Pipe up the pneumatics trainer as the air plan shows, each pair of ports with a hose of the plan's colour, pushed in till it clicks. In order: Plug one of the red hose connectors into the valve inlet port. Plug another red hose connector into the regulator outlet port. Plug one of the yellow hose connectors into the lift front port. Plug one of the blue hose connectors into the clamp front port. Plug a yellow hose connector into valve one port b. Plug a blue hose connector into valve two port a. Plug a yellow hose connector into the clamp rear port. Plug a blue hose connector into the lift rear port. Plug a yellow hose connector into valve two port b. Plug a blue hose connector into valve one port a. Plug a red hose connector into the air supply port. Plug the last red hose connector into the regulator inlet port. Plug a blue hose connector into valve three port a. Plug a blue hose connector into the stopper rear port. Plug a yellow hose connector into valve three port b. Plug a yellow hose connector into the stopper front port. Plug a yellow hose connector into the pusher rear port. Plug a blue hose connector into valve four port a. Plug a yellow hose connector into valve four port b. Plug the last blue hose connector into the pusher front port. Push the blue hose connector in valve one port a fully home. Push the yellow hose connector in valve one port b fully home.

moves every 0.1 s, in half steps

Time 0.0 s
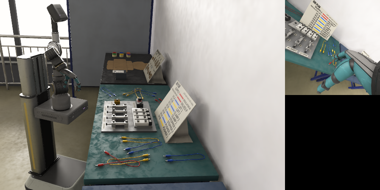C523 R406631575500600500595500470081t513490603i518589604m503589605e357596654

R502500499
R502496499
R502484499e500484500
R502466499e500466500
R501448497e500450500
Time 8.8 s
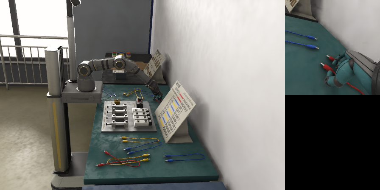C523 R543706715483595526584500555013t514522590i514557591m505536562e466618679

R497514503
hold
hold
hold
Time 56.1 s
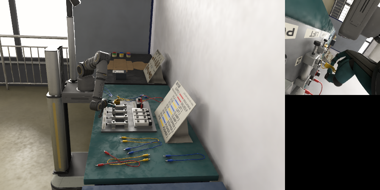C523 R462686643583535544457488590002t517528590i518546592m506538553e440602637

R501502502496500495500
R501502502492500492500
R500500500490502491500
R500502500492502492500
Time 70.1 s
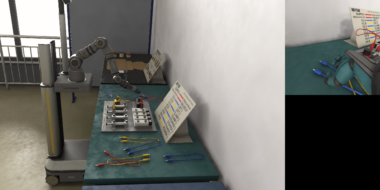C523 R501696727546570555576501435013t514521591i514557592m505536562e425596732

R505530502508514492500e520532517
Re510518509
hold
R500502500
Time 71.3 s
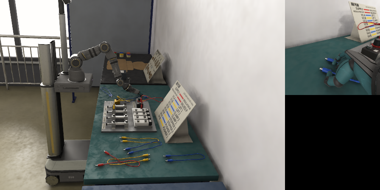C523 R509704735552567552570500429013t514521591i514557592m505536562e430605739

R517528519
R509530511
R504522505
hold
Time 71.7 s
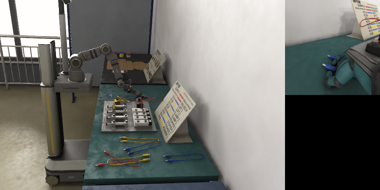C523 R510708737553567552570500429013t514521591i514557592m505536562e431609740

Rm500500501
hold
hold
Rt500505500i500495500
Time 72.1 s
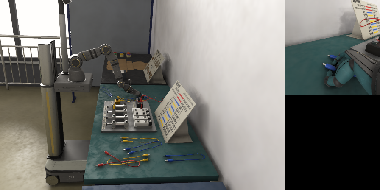C523 R510708736553567552570500429013t514521591i515557592m505536562e432610740

hold
Ri500495500
Ri501495500
Ri501495500
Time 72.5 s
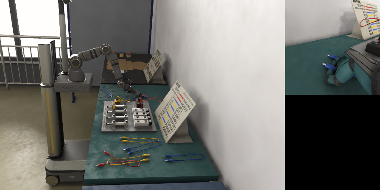C523 R510708736553567552570500429005t515526591i515551592m505536562e432610740

Rt500502500i501495500
Rt500502500i500495500
R502502499t500503500i499500500
Rt500506497i501493496m500500499
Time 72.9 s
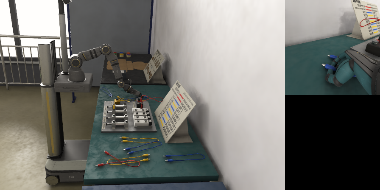C523 R510708737553567552570500429003t515527591i515548592m505536562e432610740

Rt501514492i503486491m500500498
Rt502519488i504481487m500500497
Rt502518489
Rm500500497
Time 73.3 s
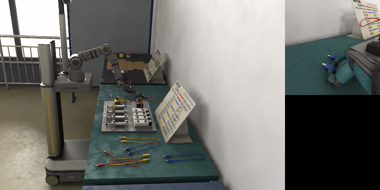C523 R510709736553567552570500429000t515529590i516547591m505536559e432610740

Rt502518489
Ri504482488m500500497
hold
hold
R497486493494494502500t502519488m500500498
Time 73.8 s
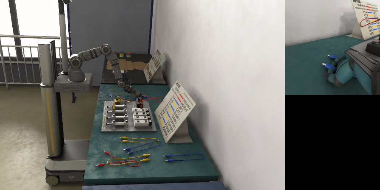C523 R510709736553567552570500429000t515529590i516546591m505537556e432610740

R493470488492486506500
R493460483485474511500t502517490i504483489m500500498
R492460482483466516500t501513493i503486492m500500498
R491466478477460518500t500509496i502490495
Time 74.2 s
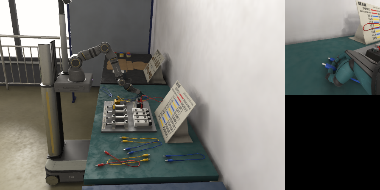C523 R509704735544573553577499436000t515529590i516546592m505537554e430605737

R490470476475456517500m500501499
R486470473474456515500t501511494i502488493m500501499
R484472472474456515500t502513492i503487491
R482472468471456514500t502515491i503485490e480470454
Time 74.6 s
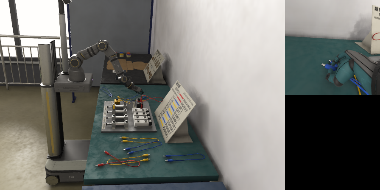C523 R507700731526583550590499456001t515528591i516546592m505538553e427599729

R481472467471456513500t503517490i503484488
R479474466470456511500t503519489i504482487
R477474466471456508500t502515492i503486491
R475474463470456506500t501510495i502490494m500501499
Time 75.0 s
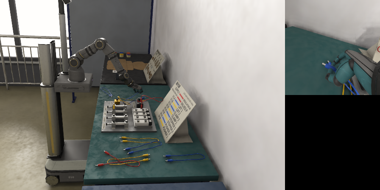C523 R503696726510591540597499477001t515528590i516546592m505538552e424595723

R473476462469454504500t501509495i502491495
R470476461468454503500
R468478461468454503500m500500501
R468478459470456500500
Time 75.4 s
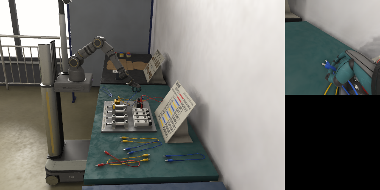C523 R499693720501597526600499501002t515528590i516546592m505538552e421592722

R467478458469456498500
R466478456470456495500
R465480454469456494500
R463480455471456493500
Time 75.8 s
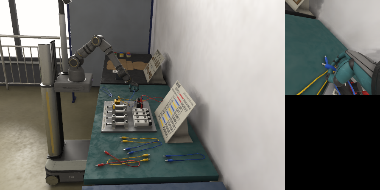C523 R493690713499600509597499525002t515528590i516546592m505538553e418589721

R463482455470456491500
R463482453472456490500
R462484451473456488500
R462482451474456485500
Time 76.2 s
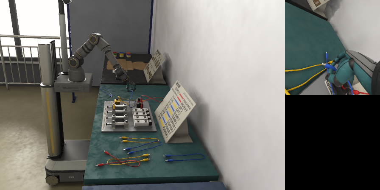C523 R488687705504600494588499547002t515528590i516546592m505538553e415586719

R460484452473456483500
R462484451475456482500
R460488452477456482500
R461488449478456479500
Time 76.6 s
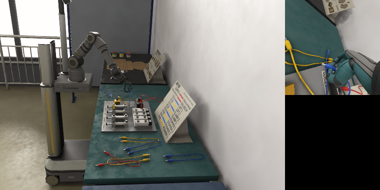C523 R482684697516597483575499566002t515528590i516546592m505538553e411583716

R459490450478456479500
R461490449479456476500
R462490451481456476500
R462492451483456475500
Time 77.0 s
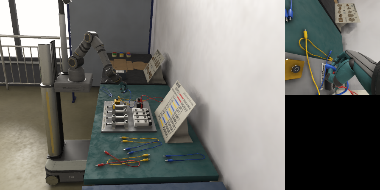C523 R477683689532592478557500582002t515528590i516546592m505538553e408582712

R463494453485456474500
R463496453486456473500
R463496455488456472500
R465498454490456472500
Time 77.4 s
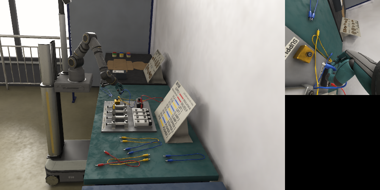C523 R471682682550584480537500593002t515528590i516546592m505538553e406583707

R466500456492456471500
R469500457494456470500
R469502459496456469500
R470502461497456468500
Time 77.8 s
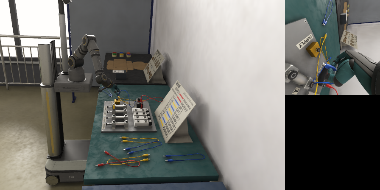C523 R467681676566575491514500599002t515528590i516546592m505538553e407587699

R473504462497456468500
R475506463500456470500
R477508466502458469500
R480510467505458470500
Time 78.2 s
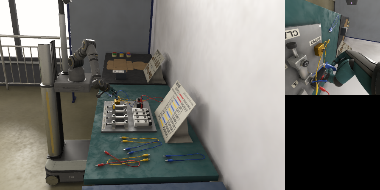C523 R463682671578563508490500600002t515528590i516546592m505538553e407594691

R481510471506458469500
R485510474507458471500
R486512478507462475500
R490516481507470480500
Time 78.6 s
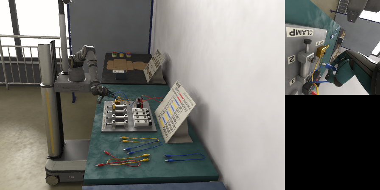C523 R461683667582549527468500595002t515528590i516546592m505538553e408605683

R491522484505476485500
R493518490504486490500
hold
hold
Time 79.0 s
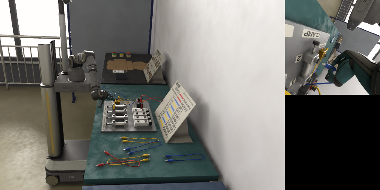C523 R459685665582543537459500591002t515528590i516546592m505538553e408612679

hold
hold
R502502499505500502500
R502506499510500502500
R502508499512500503500
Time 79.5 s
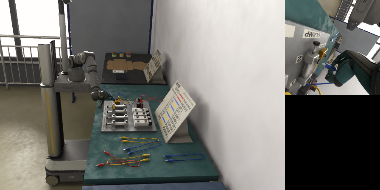C523 R459686665582542538458498591002t515528590i516546592m505538553e408613678

R502508499512500503500
R503506501510500502500
hold
hold
